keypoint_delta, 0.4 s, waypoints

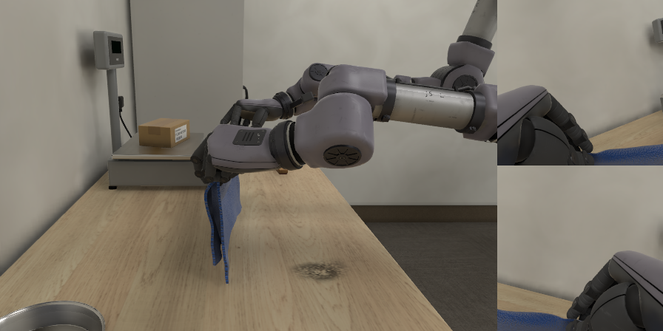R -29 185 859, -44 77 -45, -88 -46 7, 2, tips 15 38 125, 21 53 126, 5 56 124, -12 43 56, -28 40 51. L -47 185 594, -39 77 50, 88 47 -5, 1, tips 15 -40 125, 21 -55 127, 5 -58 125, -12 -43 56, -28 -40 51. Base. Camera 367, 1 27 96, 100 -2 0

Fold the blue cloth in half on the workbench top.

R500501500495498501503502500t501514495i499489496m500497499r500500500l500500500 L499499499497498501505502500t501484494i499511496m500505498r500500500l500500500 B500500500
